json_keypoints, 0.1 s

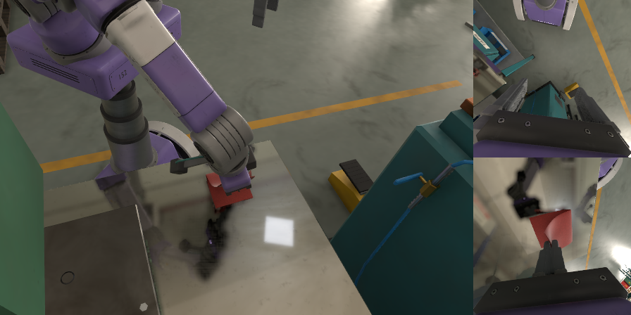R 541 -272 61, 2 36 -93, -68 68 25, 3. L 429 135 219, 0 0 -100, 0 100 0, 94. Camera 656 -646 607, -19 61 -77, 91 41 10
{"right": {"points": [538.9, -315.7, 172.4, 548.8, -280.0, 57.7, 533.4, -264.5, 63.5]}, "left": {"points": [429.0, 134.9, 339.1, 429.1, 191.9, 219.1, 429.1, 77.9, 219.2]}}

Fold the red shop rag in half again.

{"right": {"points": [557.5, -334.5, 150.3, 555.3, -286.2, 40.0, 542.1, -272.8, 48.1]}, "left": {"points": [429.2, 134.9, 339.0, 429.2, 191.9, 219.0, 429.1, 77.9, 219.1]}}
